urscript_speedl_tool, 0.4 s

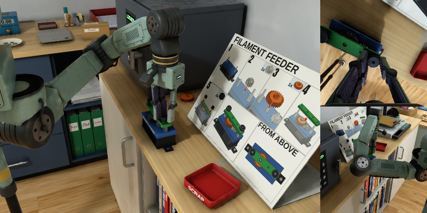R 13 439 723, 1 100 -1, 76 -1 -64, 24. Base. Camera 1405, 0 50 87, 100 0 0

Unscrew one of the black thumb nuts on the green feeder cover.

speedl(in_tool([-0.002, 0.001, 0.000, 0.00, 0.00, 0.00]), a=5)
rq_move(175)
set_base([0.000, 0.000, 0.000])
